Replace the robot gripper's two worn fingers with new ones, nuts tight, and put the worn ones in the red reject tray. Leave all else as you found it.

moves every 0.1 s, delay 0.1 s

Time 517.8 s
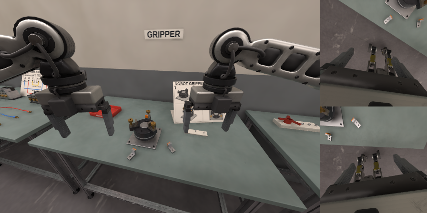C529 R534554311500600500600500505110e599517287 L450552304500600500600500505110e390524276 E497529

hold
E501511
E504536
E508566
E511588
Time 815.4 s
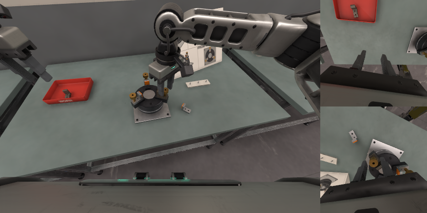C555 R504577324500600499430499428038e574526308 L407556316500600500600500499045e372524256 E500555

hold
R500500501
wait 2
R500500500500500500496
hold
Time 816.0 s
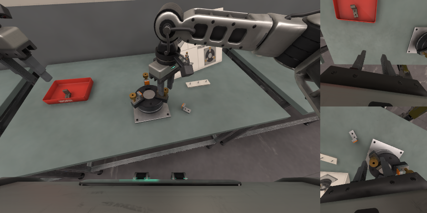C555 R504577324500600499431499428038e574526308 L407556316500600500600500499045e372524256 E500555

R500500500500500500496
hold
R500500500500500500496
hold
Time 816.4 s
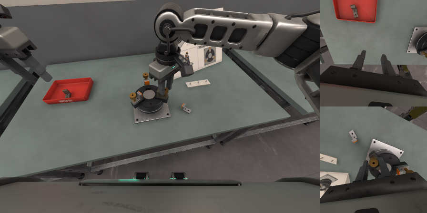C555 R504577324500600499431499428030e574526308 L407556316500600500600500499045e372524256 E500555

R500500500500500500496
hold
R500500500500500500496
hold
R500500500500500500496
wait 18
R500500500500494500500
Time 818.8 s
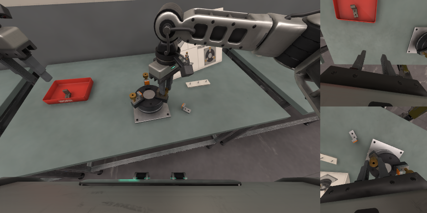C555 R504577324500600499431499428024e574526308 L407556316500600500600500499045e372524256 E500555

R500500500500479500500
R500500500500466500500
R500500500500460500500
R500500500500459500500
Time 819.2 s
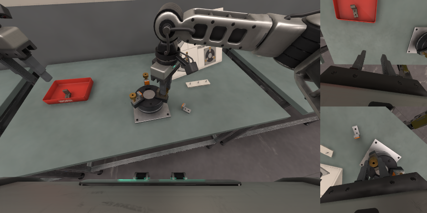C555 R504577324500600499453499412024e574526308 L407556316500600500600500499045e372524256 E500555

R500500500500460500500
R499500500500460500500
R499500500500460500500
R499500500500460500500
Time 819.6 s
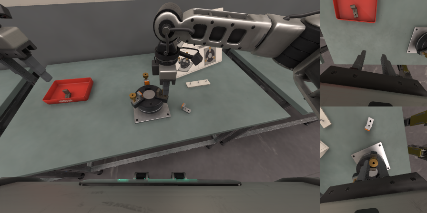C555 R504577324501600500511499401024e574526308 L407556316500600500600500499045e372524256 E500555

R500500500500460501500
R500500500499459501500
R500500500499460500500
R500500500500460500500
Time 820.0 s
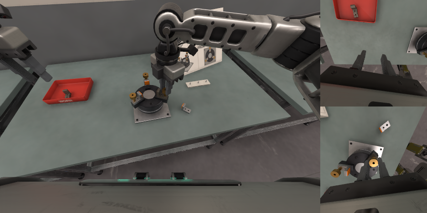C555 R504577324500600500565500424024e574526308 L407556315500600500600500499045e372524256 E500555

R500500500500460500500
R500500500500460500500
R500500500500460500500
R500500500500459500500
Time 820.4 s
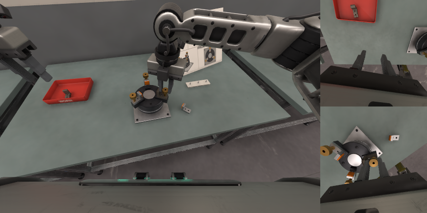C555 R504577324500600500597500474024e574527308 L407556316500600500600500499045e372524256 E500555

R500500500500459500500
R500500500500460500500
R500500500500460500500
R500500500500460500500
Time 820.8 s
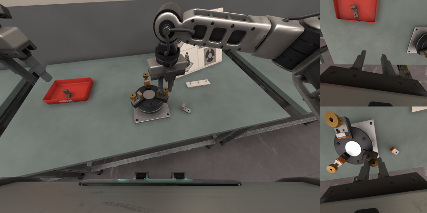C555 R504577324500600500594499533024e574527308 L407556316500600500600500499045e372524256 E500555

R500500500500466500500
R500500500500481500500
hold
hold
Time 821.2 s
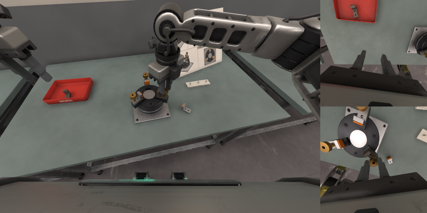C555 R504577324500600500570499572024e574527308 L407556316500600500600500499045e372524256 E500555

hold
hold
R500499500
hold
hold
R500500500
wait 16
R500500500500500500514
hold
hold
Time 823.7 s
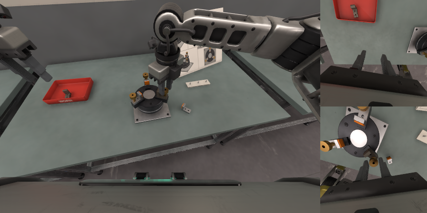C555 R504577324500600500569500572038e574527308 L407556316500600500600500499045e372524256 E500555

hold
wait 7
R500500500500506500500
R500500500500518500500
R500500500500527500500
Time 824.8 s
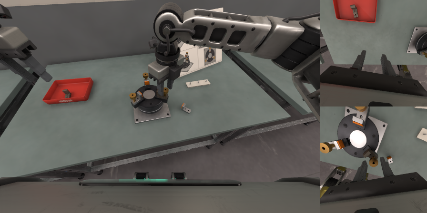C555 R504577324500600500574499567038e574527308 L407556316500600500600500499045e372524256 E500555

R500500500500531500500
R500500500500531500500
R500500500500531500500
R500500500500531500500
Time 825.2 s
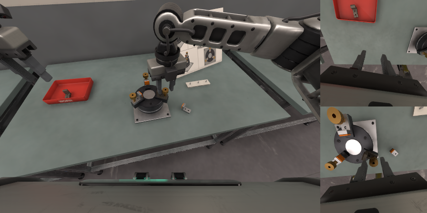C555 R504577324501600500598499522038e574527308 L407556316500600500600500499045e372524256 E500555

R500500500500531500500
R500500500500531500500
R500500500500531500500
R500500500500531500500
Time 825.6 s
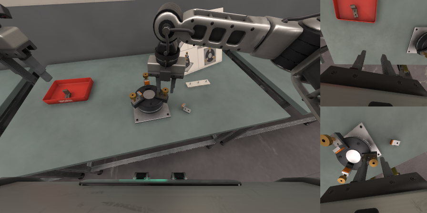C555 R504577324501600500598499482038e574527308 L407556316500600500600500499045e372524256 E500555

R500500499500531500500
R500500499500531500500
R500500500500531500500
R501500501500531500500
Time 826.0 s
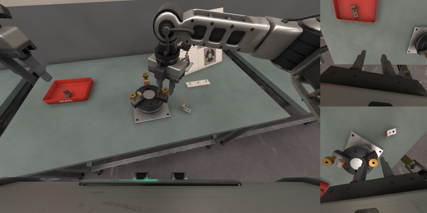C555 R504577324501600500580499440038e574527308 L407556316500600500600500499045e372524256 E500555

R500500500500531499500
R500500500501531499500
R500500500501531500500
R500500500500531500500
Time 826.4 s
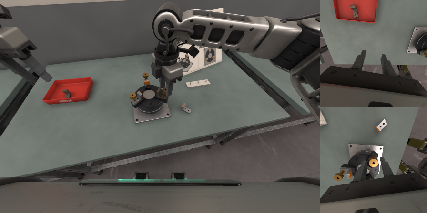C555 R504577324501600500544499410038e574527308 L407556315500600500600500499045e372524256 E500555

R500500500500531500500
R500500500500531500500
R500500500500531500500
R500500500500532500500
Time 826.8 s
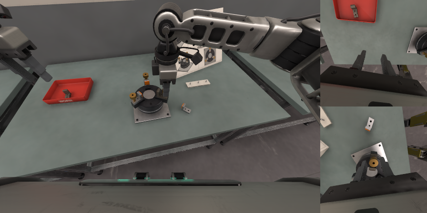C555 R504577324501600499499499400038e574527308 L407556315500600500600500499045e372524256 E500555

R499500499500532500500
R499500499500531500500
R500500500500531500500
R500500501501531500500
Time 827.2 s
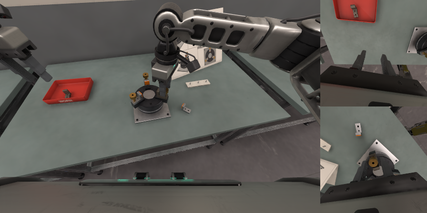C555 R504577324501600499454499411038e574528308 L407556316500600500600500499045e372524256 E500555

R501500501501525500500
R501500500500513500500
hold
hold
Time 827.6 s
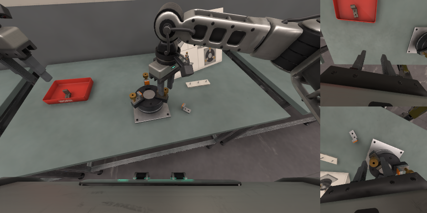C555 R504577324500600499430500428038e574528308 L407556316500600500600500499045e372524256 E500555

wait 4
R499500500500500500496
hold
R500500500500500500496
hold
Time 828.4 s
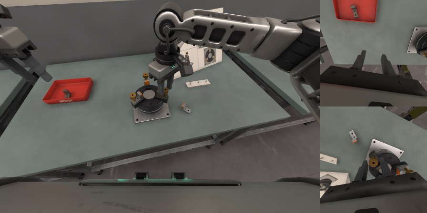C555 R504577324500600499430500428034e574528308 L407556316500600500600500499045e372524256 E500555

R500500500500500500496
hold
R500500500500500500496
hold
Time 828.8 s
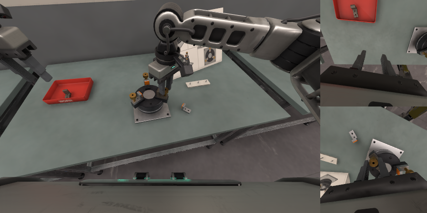C555 R504577324500600499430500428026e574528308 L407556316500600500600500499045e372524256 E500555

R500500499500500500496
hold
R500500499500500500496
hold
R500500500
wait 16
R500500500500492500500
R500500500500477500500
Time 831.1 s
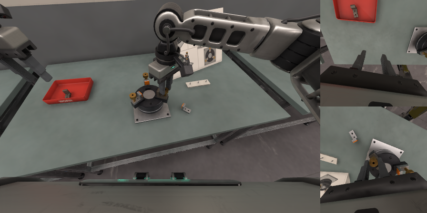C555 R504577324500600499430500428024e574528308 L407556316500600500600500499045e372524256 E500555

R500500500500465500500
R500500500500460500500
R500500500500459500500
R500500500500460500500
